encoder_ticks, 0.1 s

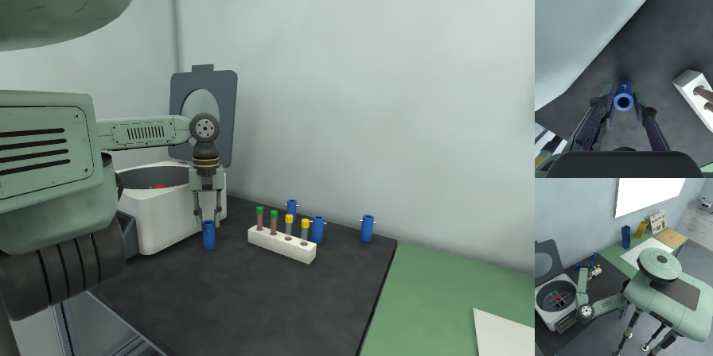R joints -73 101 77 124 74 94 91, 604 62 80, 0 0 -100, 58 -81 0, 30. Torso joints 617. Base. Camera 68 -323 385, 89 36 -27, 38 -92 2
1217,3194,2928,3461,2891,3122,3088,30,617,0,0,2048

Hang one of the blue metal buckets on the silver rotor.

1216,3197,2923,3460,2885,3125,3083,1,617,0,0,2048
